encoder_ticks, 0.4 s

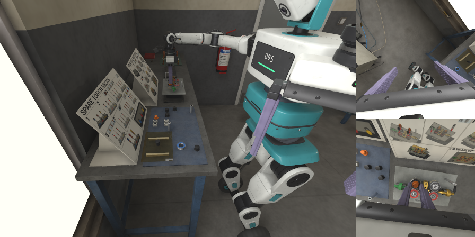R joints 77 74 -72 88 -94 95 19, 450 -480 120, 0 0 -100, -8 -100 0, 27. L joints 155 78 -119 116 -62 115 -89, 306 378 323, 0 0 -100, 76 -65 0, 128. Torso joints 375. Base. Camera 532 523 542, -11 -80 -59, -99 13 1
2918,2885,1225,3053,979,3124,2259,27,3808,2935,697,3372,1339,3359,1031,128,375,0,0,2048

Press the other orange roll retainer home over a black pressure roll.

2934,2833,1234,3064,973,3151,2319,27,3808,2935,697,3371,1338,3359,1031,128,375,0,0,2048
